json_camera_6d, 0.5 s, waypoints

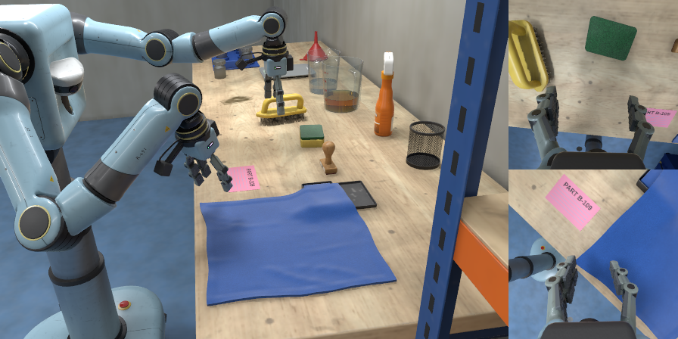R -83 25 969, 22 67 71, 80 29 -53, 56. L 62 -178 1280, 6 85 52, 15 50 -85, 104. Camera 1441, -5 -89 -46
{"right": {"position": [-0.083, 0.025, 0.969], "rotation": [0.562, -0.681, 0.470, 0.797, 0.292, -0.528], "gripper": 0.056}, "left": {"position": [0.062, -0.178, 1.280], "rotation": [0.987, -0.127, 0.099, 0.150, 0.503, -0.851], "gripper": 0.104}}

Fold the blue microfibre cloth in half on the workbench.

{"right": {"position": [-0.087, 0.027, 0.980], "rotation": [0.521, -0.699, 0.490, 0.827, 0.273, -0.491], "gripper": 0.056}, "left": {"position": [0.063, -0.178, 1.280], "rotation": [0.987, -0.127, 0.099, 0.150, 0.503, -0.851], "gripper": 0.104}}
